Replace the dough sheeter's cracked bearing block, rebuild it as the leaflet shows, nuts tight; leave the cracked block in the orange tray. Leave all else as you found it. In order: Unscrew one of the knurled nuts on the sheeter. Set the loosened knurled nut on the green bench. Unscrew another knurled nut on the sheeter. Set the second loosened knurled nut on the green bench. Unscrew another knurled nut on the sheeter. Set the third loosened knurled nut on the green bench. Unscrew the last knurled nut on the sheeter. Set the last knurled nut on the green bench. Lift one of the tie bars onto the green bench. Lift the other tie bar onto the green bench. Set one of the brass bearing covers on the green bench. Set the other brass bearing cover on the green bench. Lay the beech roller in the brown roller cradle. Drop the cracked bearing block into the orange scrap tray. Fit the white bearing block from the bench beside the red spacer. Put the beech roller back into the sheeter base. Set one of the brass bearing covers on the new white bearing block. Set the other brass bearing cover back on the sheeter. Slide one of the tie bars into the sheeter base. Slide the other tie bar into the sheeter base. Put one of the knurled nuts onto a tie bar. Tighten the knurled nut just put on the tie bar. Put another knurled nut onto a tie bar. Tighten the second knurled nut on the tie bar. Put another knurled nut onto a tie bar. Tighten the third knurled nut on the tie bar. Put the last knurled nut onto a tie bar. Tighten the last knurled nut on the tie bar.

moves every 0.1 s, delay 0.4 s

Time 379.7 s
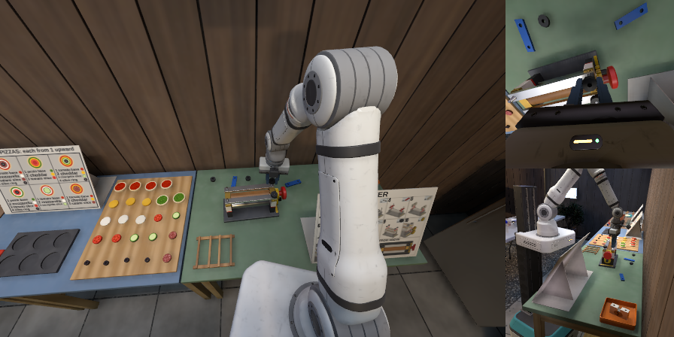C550 R518668368500600499600500493025e530536312

R500504500
hold
hold
hold
hold
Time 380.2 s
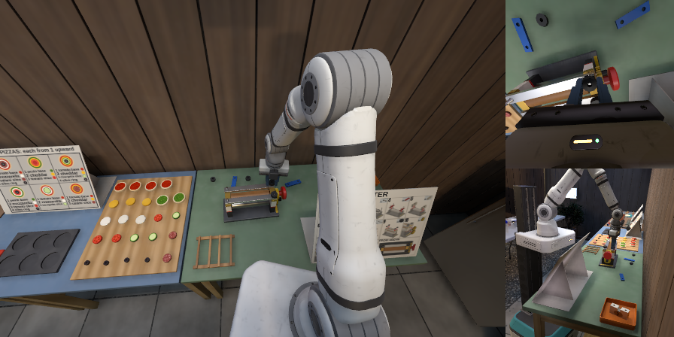C550 R518670368500600499600500493025e530537313

hold
R500500501500524500500
R500500501500548500500
R501501501500562500500
R501501501500563500500
R501501501500564499500
R501501500500564499500
R502500500500563500500
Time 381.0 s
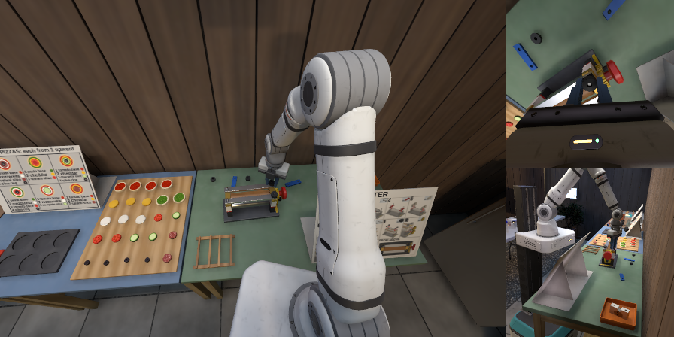C550 R518670368499600500583500444025e530537313

R502500500500563500500
R502500499499564500500
R502500499499564500500
R501501499500563500500
R501501499499563500500
